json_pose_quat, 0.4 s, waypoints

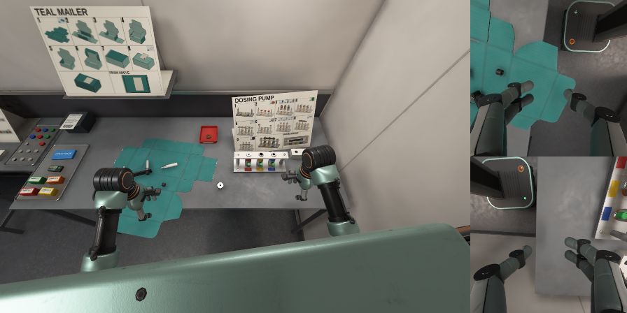R 366 -288 136, 0 0 -100, 100 0 0, 50, tips 0 -35 145, 12 33 147, -12 33 147. L 366 289 137, 0 0 -100, -100 0 0, 47, tips 0 32 146, 12 -31 147, -12 -31 146. Base. Head -7 57. Camera 123 -10 807, 54 -7 -84, -13 -99 0
{"right": {"position": [0.366, -0.288, 0.136], "rotation": [0.001, 0.708, 0.706, -0.001], "gripper": 0.050, "thumb": [0.000, -0.035, 0.145], "index": [0.012, 0.033, 0.147], "middle": [-0.012, 0.033, 0.147]}, "left": {"position": [0.366, 0.289, 0.137], "rotation": [0.000, -0.707, 0.707, 0.001], "gripper": 0.047, "thumb": [0.000, 0.032, 0.146], "index": [0.012, -0.031, 0.147], "middle": [-0.012, -0.031, 0.146]}, "base": [0.000, 0.000, 0.000], "head": [-0.126, 0.996]}

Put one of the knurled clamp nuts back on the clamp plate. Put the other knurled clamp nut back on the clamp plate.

{"right": {"thumb": [0.000, -0.034, 0.145]}, "left": {"position": [0.366, 0.289, 0.138], "gripper": 0.046, "thumb": [0.000, 0.033, 0.146]}, "base": [-0.029, -0.086, -0.096]}
